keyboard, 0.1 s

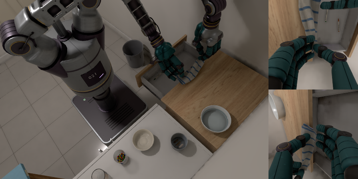R 131 1057 696, 49 69 -53, -46 72 52, 20, tips 0 -26 232, 37 23 235, 0 23 234, -37 23 234. L 293 984 790, 0 100 0, -65 0 76, 0, tips 0 14 230, 37 -6 233, 0 -14 236, -37 -7 232. Camera 1220, -13 86 49, 99 15 0

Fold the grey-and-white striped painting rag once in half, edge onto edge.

R> d1 f1 w1 z10 thumb 0 -5 0 index 0 4 0 middle 0 4 0 ring 0 5 0
